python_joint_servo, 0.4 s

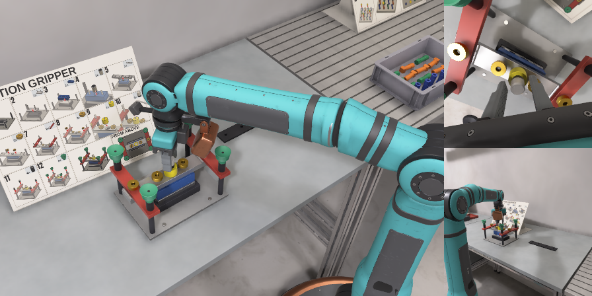R joints -29 -4 102 0 82 167, 543 265 134, 0 0 -100, 66 -75 0, 38. Base. Camera -172 696 1031, 54 -45 -72, -60 -80 4
arm.servo_j([-0.502, -0.078, 1.780, 0.001, 1.439, 2.920])
arm.gripper.move(0.038)
base.move(0.000, 0.000, 0.000)

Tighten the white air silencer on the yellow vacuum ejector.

arm.servo_j([-0.502, -0.079, 1.726, 0.001, 1.493, 2.919])
